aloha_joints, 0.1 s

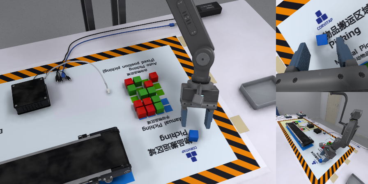R joints -17 73 57 -47 31 77, 678 102 56, 52 -23 -82, -40 -92 0, 56. Camera 1034 -196 731, -59 21 -78, 32 95 1
[-0.298, 1.279, 0.993, -0.813, 0.539, 1.351, 0.60]

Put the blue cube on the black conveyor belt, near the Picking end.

[-0.283, 1.371, 0.880, -0.865, 0.532, 1.378, 0.60]
